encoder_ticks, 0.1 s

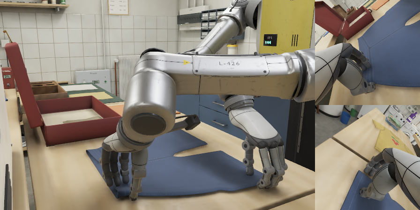R joints 58 -1 -71 89 53 -61 2, 446 297 17, 0 0 -100, -4 100 0, 41, tips 14 22 134, 25 79 135, 6 79 135, -11 80 131. L joints 53 42 -45 66 100 -68 -61, 725 232 18, 1 -9 -100, -16 98 -8, 41, tips 14 -23 134, 25 -79 135, 6 -80 135, -11 -80 131. Torso joints 712. Base. Camera 867 747 311, -36 -90 -23, -93 37 -1
2711,2034,1235,3057,2653,1357,2070,41,14,22,134,25,79,135,6,79,135,-11,80,131,2653,2527,1539,2804,3188,1275,1348,41,14,-23,134,25,-79,135,6,-80,135,-11,-80,131,712,0,0,2048

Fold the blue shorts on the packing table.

2708,2034,1235,3054,2653,1363,2066,40,14,23,133,25,80,135,6,79,135,-11,80,131,2653,2523,1539,2797,3189,1275,1344,41,14,-23,134,25,-80,135,6,-80,135,-11,-79,131,712,0,0,2048
